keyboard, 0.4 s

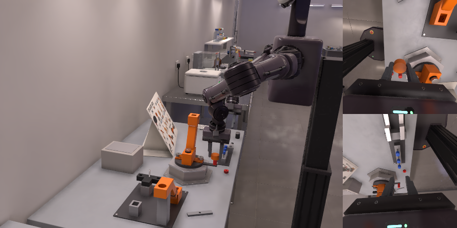R 328 544 1617, -17 82 -54, 96 1 -28, 31. L 210 558 1259, 4 99 14, -96 0 28, 34. Base. Camera 1525, 1 29 96, 100 -4 0

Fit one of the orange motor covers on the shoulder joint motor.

L> a67 r21 w50 x9
